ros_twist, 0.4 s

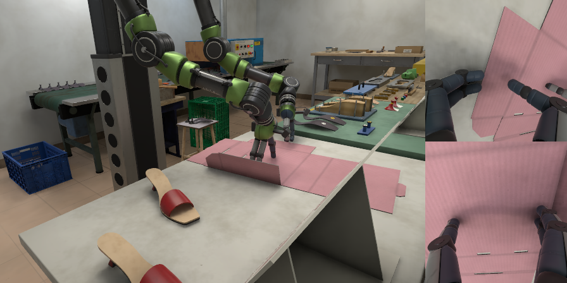R 537 -10 816, 0 0 -100, 3 -100 0, 126, tips 0 -75 146, 12 76 146, -12 75 146. L 525 221 812, 19 -29 -94, 24 -91 34, 38, tips 0 27 130, 12 -26 131, -12 -30 131. Base. Camera 924 -817 1213, -56 76 -34, 81 58 -4

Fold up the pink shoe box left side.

right_twist: {linear: {x: 0.000, y: 0.000, z: 0.000}, angular: {x: 0.00, y: 0.00, z: 0.00}}
right_gripper: {position: 0.118}
right_thumb: {thumb_x: 0.000, thumb_y: 0.000, thumb_z: 0.000}
right_index: {index_x: 0.000, index_y: -0.005, index_z: 0.002}
right_middle: {middle_x: 0.000, middle_y: -0.004, middle_z: 0.000}
left_twist: {linear: {x: 0.001, y: -0.001, z: 0.012}, angular: {x: 0.00, y: 0.00, z: 0.00}}
left_gripper: {position: 0.023}
left_thumb: {thumb_x: 0.000, thumb_y: 0.000, thumb_z: 0.000}
left_index: {index_x: 0.000, index_y: 0.000, index_z: 0.000}
left_middle: {middle_x: 0.000, middle_y: 0.014, middle_z: -0.003}
cmd_vel: {linear: {x: 0.000, y: 0.000}, angular: {z: 0.000}}
